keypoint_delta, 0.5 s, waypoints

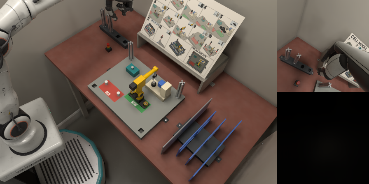R -90 734 907, 4 100 1, 75 -4 66, 16, tips 21 41 176, 21 94 179, 9 62 105, -14 57 94, -31 55 85. Base. Camera 956, 0 85 53, 100 0 0

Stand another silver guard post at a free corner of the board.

R435532580496500499503500505t500500500i500499500m500500500r500500500l500500500 B500500500
